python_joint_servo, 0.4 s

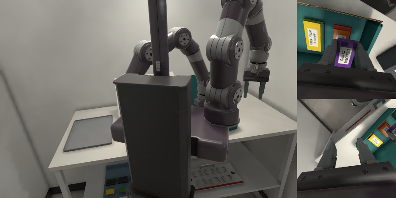R joints 28 -6 16 128 0 42 -29, 284 -309 279, -1 1 -100, -1 100 1, 50. L joints -45 33 31 90 0 27 88, 339 -86 94, -2 2 -100, -69 72 2, 44. Torso joints 802. Base. Camera -624 -211 659, 83 39 -41, 39 -92 -9
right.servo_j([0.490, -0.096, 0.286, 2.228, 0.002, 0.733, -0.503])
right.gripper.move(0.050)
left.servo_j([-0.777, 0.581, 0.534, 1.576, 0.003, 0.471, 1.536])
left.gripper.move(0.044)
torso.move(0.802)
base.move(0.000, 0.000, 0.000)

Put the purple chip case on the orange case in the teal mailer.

right.servo_j([0.490, -0.096, 0.286, 2.228, 0.004, 0.735, -0.504])
left.servo_j([-0.777, 0.760, 0.553, 1.447, 0.005, 0.387, 1.536])
left.gripper.move(0.034)
